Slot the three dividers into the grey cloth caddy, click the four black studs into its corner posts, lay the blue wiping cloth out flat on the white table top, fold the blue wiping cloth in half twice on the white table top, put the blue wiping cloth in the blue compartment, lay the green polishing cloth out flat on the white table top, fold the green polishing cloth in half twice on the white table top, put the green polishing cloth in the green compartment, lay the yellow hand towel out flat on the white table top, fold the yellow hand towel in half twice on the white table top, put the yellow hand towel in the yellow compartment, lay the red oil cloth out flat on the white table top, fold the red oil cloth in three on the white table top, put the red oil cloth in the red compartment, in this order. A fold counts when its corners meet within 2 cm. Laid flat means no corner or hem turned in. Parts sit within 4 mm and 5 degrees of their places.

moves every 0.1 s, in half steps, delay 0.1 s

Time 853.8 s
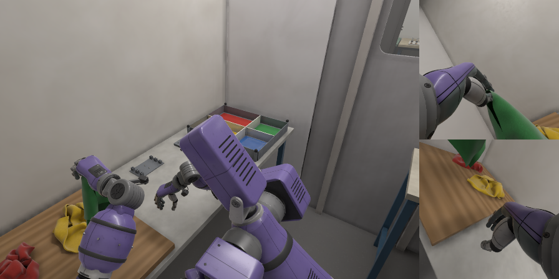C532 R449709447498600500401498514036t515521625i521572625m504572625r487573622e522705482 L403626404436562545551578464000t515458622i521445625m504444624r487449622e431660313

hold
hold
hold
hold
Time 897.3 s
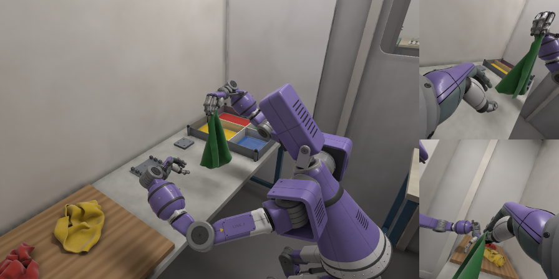C532 R499634523472567431450428451000t514541625i521552626m503551627r487547621e571665540 L468681480572558538539510409036t515479624i521428625m504428625r487427622e490683389

hold
hold
hold
hold
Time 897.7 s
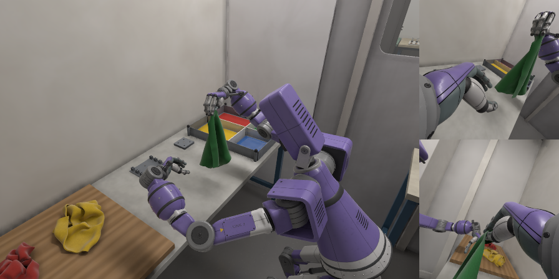C532 R499634523472567431450428451000t514541625i521552626m503551627r487547621e571665540 L468681480572558538539510409036t515479624i521428625m504428625r487427622e490683389

hold
hold
hold
hold
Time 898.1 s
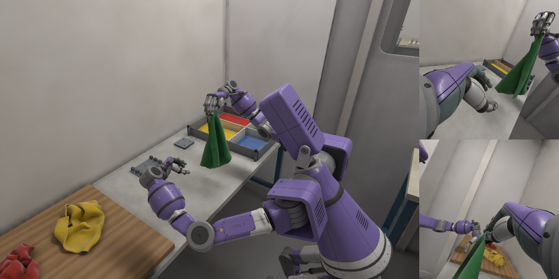C532 R499634523472567431450428451000t514541625i521552626m503551627r487547621e571665540 L468681480572558538539510409036t515479624i521428625m504428625r487427622e490683389

hold
hold
L508504507499498496500
L518510515501494494500
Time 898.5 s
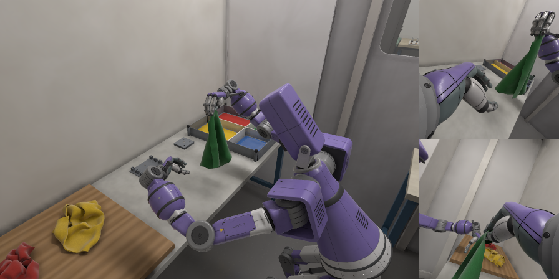C532 R499634523472567431450428451000t514541625i521552626m503551627r487547621e571665540 L468681480572558538539510409036t515479624i521428625m504428625r487427622e490683389

L530516522502490489500
L537520527501488487500e509516475
L540520530503486485500
L540518530503486485500
